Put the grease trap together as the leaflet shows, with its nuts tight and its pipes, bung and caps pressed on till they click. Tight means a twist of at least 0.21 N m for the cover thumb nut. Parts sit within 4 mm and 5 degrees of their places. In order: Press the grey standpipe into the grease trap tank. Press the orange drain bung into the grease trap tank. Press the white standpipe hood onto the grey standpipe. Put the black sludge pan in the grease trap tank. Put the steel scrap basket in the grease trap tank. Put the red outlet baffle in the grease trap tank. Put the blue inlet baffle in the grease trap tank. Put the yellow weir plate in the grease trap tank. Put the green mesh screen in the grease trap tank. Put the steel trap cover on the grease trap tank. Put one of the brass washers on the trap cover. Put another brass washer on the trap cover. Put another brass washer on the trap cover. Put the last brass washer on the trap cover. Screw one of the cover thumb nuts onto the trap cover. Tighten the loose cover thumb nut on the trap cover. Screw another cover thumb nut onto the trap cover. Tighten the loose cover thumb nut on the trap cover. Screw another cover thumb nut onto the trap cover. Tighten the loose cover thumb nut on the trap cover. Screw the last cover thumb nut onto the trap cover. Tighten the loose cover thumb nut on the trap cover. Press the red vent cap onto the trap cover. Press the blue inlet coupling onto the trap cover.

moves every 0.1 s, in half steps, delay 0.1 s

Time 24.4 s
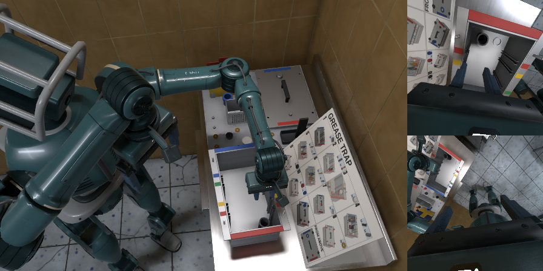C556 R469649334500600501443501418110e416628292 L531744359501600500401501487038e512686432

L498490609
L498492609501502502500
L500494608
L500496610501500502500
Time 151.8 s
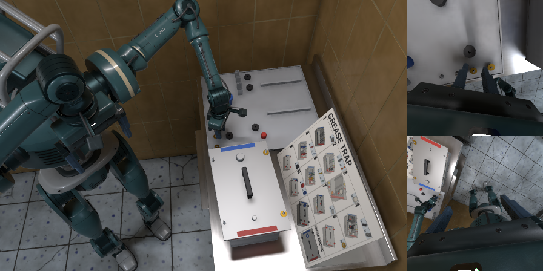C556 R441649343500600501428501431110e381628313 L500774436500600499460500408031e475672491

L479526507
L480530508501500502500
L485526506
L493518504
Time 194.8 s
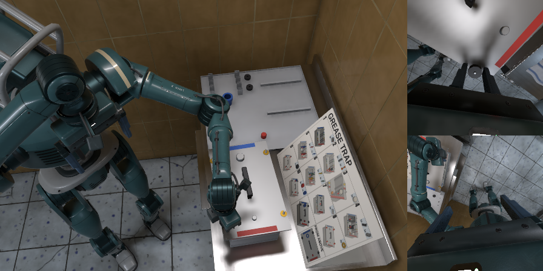C556 R441649343500600501428501431110e381628313 L500749338500600500555500417035e496706412

L500502500500408500489e496510500
L500500500500484500500
L500500500500564500500
L500500500500600500500
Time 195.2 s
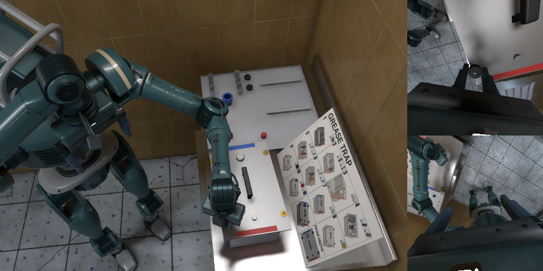C556 R441649343500600501428501431110e381628313 L500749338500600500590500456029e495708412

L500498500500608500500
L501498502500606500500e508482507
L501498502500608500500
L501498502500606500500
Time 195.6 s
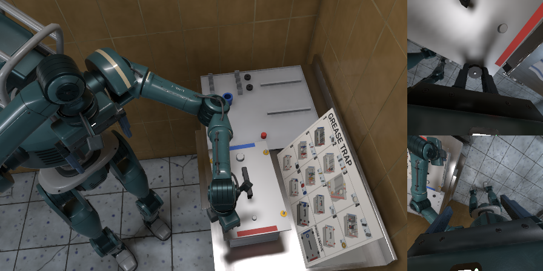C556 R441649343500600501428501431110e381628313 L500749338500600500541500409029e496705413

L501498502500608500500
L501498502500608500500
L501498502500606500500e506482504
L501498502500606500500
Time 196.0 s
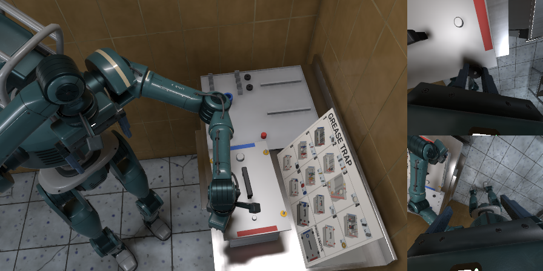C556 R441649343500600501428501431110e381628313 L500749338500600500452500412029e497703413

L501498502500608500500
L501498502500606500500
L501498502500606500500
L501498502500608500500e505486504
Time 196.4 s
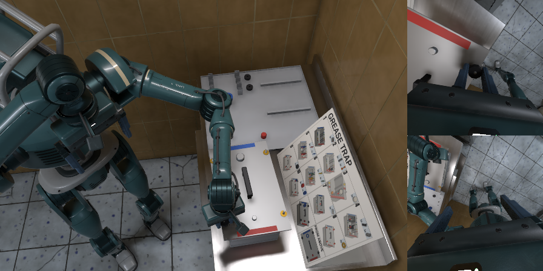C556 R441649343500600501428501431110e381628313 L500749338501600500403500474029e498700413

L501498502498610501500
L501498502500608500500
L501498502499606498500
L503498501499606498500
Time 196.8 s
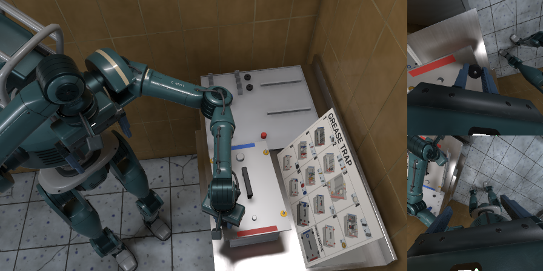C556 R441649343500600501428501431110e381628313 L499749338500600499416501554029e498698414

L503498501499606498500e504486503
L503498501499608498500
L503498501499608498500
L503498501499606498500
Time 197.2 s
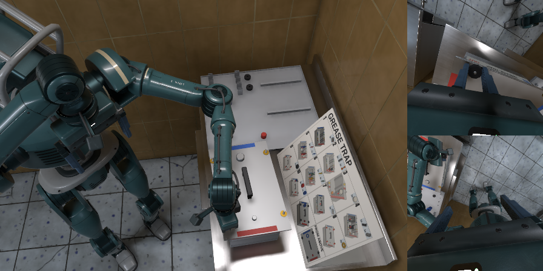C556 R441649343500600501428501431110e381628313 L499749338499600499481501598029e499696414

L503498501499606498500
L503498501499606498500e503486501
L503498501499608498500
L503498501499606498500
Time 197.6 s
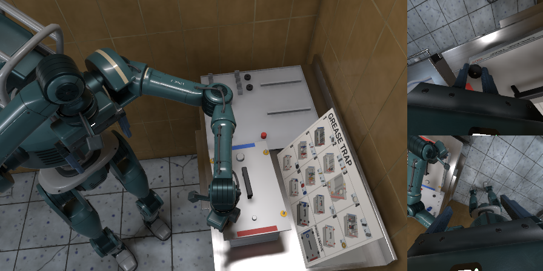C556 R441649343500600501428501431110e381628313 L499749338499600500559501581029e499695414

L503498501500600500500
L502498499500564500500
hold
hold
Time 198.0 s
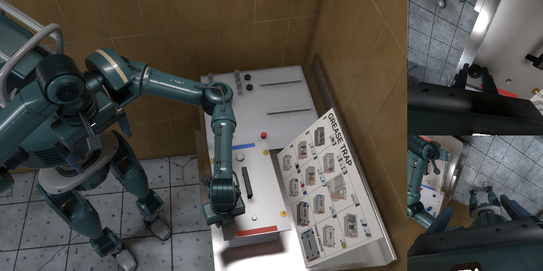C556 R441649343500600501428501431110e381628313 L499749338500600500596500529029e499694414

hold
L502498499498456501514
L502498499500410500506
L500500500500392500500e500502504
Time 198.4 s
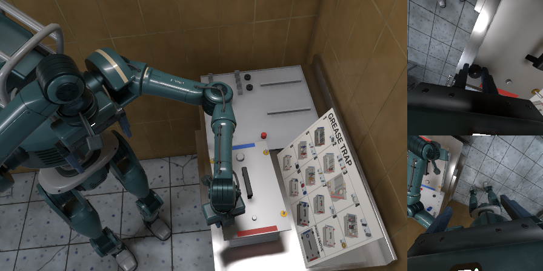C556 R441649343500600501428501431110e381628313 L499749338500600500595500530029e499694414

L498502501500392500500
L500500500500394500500
L500500500500392500500
L500500500500392500500
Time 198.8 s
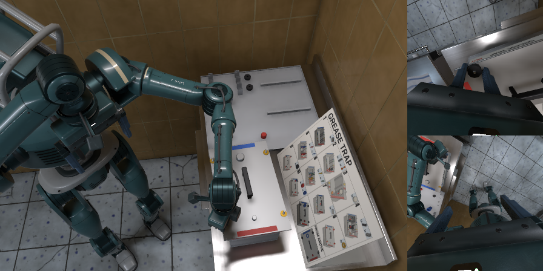C556 R441649343500600501428501431110e381628313 L500749338500600499535501594035e499695414

L500500500501392502500e499504503
L499500498501394502500
L500500500500394500500
L500500500500394500500
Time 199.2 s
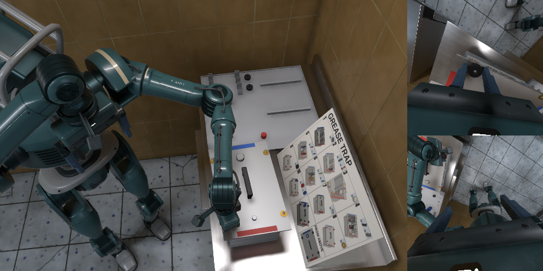C556 R441649343500600501428501431110e381628313 L500749338500600499456501590035e499697414

L501500502500392500500
L500500500500392500500e499504498
L500500500501392502500
L500500500500392500500
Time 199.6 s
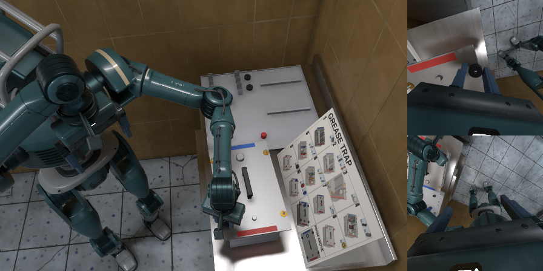C556 R441649343500600501428501431110e381628313 L500749338501600499404501530035e498699414

L500500500500394500500
L500500500500394500500
L500500500501392502500e497506499
L500502500500394500500
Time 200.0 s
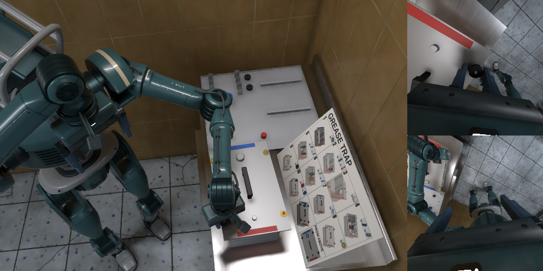C556 R441649343500600501428501431110e381628313 L500749338501600499413500450035e498701414

L500500500500392500500
L498500501500392500500
L500500500500394500500
L500502500500394500500
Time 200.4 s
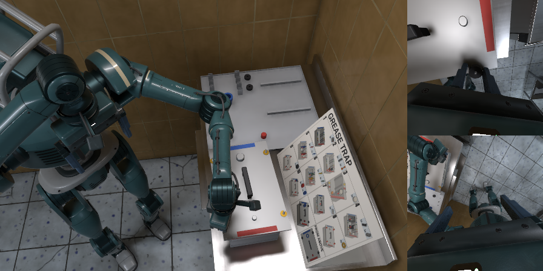C556 R441649343500600501428501431110e381628313 L500749338501600500477500403035e497704413

L500500500500394500500e497508499
L500500500500394500500
L500500500500392500500
L500500500500392500500
